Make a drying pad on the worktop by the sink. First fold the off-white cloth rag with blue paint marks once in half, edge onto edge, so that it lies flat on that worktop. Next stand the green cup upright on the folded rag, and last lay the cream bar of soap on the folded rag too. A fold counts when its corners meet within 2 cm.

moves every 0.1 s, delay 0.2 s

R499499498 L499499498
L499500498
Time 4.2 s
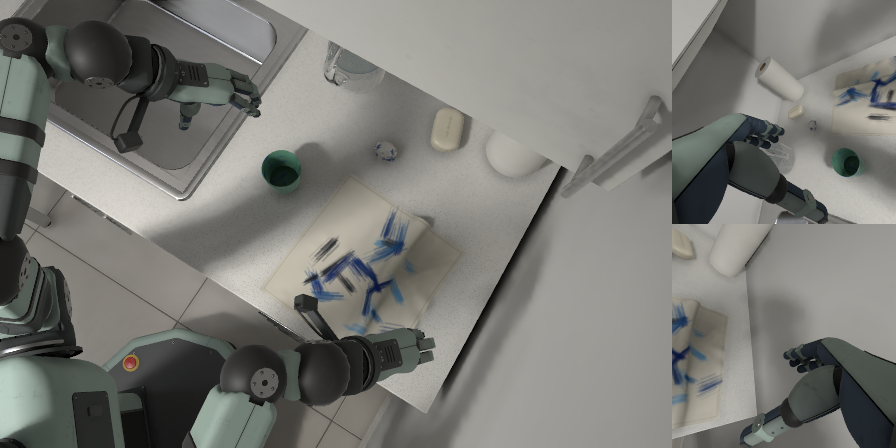C575 R519706263500600500597499524081t513490603i518589604m503590605r489590602e456659201 L461685339500600499403500476081t513510603i518411604m503411605r489410602e411643279

R499499499 L502501499499499500500
L506505501498498499500
L511510501497497499500e502501504
L514514501496496499500e501500505
L517517500495495498500e502501507
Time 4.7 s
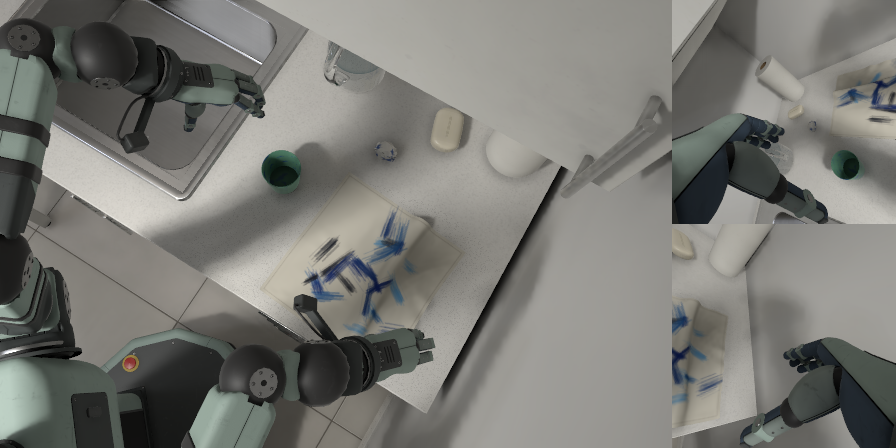C575 R519706263500600500597500524081t513490603i518589604m503590605r489590602e456659201 L464688340500600496404499474081t513510603i518411604m503411605r489410602e411643280

L520522499493493499500e504502508
L523526497492492499500e505502509
L525530495492491500500e505503510
L525534492492490501500e506503510
L524538489492490501500e506503511
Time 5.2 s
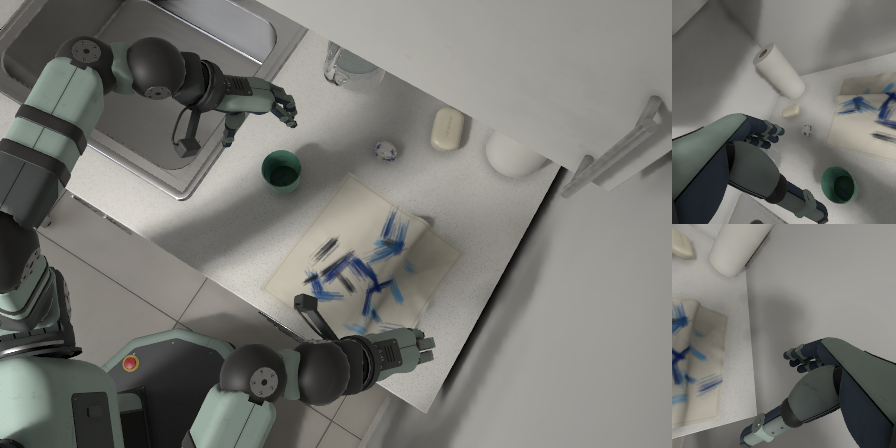C575 R519706263500600500597500524081t513490603i518589604m503590605r489590602e456659201 L476701339503598483408496461081t513510603i518411604m503411605r489410602e413644284

L522540484492490502500e506504512
L520542479492489504500e506504512
L517542475493489505500e506504512
L512541471495490506500e505504512
L507539468496491507500e505505511
